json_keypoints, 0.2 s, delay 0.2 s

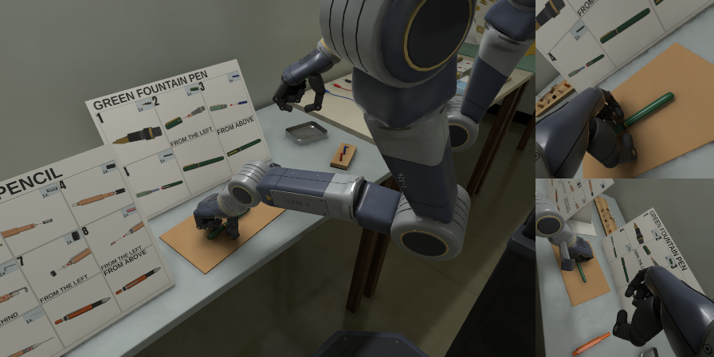R 407 -23 240, 0 0 -100, 71 71 0, 13, tips 17 28 107, 18 67 108, 6 43 74, -10 40 66, -22 39 60. L 425 196 1, 0 1 -100, -99 -14 0, 16, tips 17 -25 106, 17 -69 108, 6 -44 74, -10 -40 66, -21 -39 60. Base. Camera -101 520 611, 60 -53 -60, -66 -75 0
{"right": {"points": [407.1, -23.1, 359.9, 395.8, -34.7, 239.9, 418.9, -11.6, 239.9], "thumb": [17.2, 27.6, 106.7], "index": [17.6, 66.9, 108.0], "middle": [6.3, 43.4, 74.3], "ring": [-9.9, 40.1, 66.4], "little": [-21.5, 39.4, 60.0]}, "left": {"points": [424.4, 194.9, 121.1, 406.7, 193.1, 1.0, 442.5, 198.1, 1.1], "thumb": [16.5, -25.1, 106.1], "index": [17.1, -68.8, 107.5], "middle": [6.2, -43.7, 74.1], "ring": [-9.8, -40.1, 66.2], "little": [-21.2, -39.3, 59.8]}, "base": [0.0, 0.0, 0.000]}

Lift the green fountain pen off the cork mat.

{"right": {"points": [407.2, -23.1, 359.8, 395.9, -34.7, 239.8, 419.0, -11.5, 239.8], "thumb": [17.9, 27.2, 106.1], "index": [17.6, 66.6, 107.2], "middle": [6.3, 43.1, 74.1], "ring": [-9.9, 40.2, 66.5], "little": [-21.3, 39.4, 60.1]}, "left": {"points": [424.4, 194.8, 121.0, 410.6, 193.5, 1.0, 438.4, 197.4, 1.1], "thumb": [17.5, -30.1, 106.1], "index": [17.8, -61.5, 107.6], "middle": [6.2, -43.0, 74.3], "ring": [-9.9, -40.0, 66.1], "little": [-20.5, -39.3, 59.2]}, "base": [-0.2, -0.2, 0.000]}
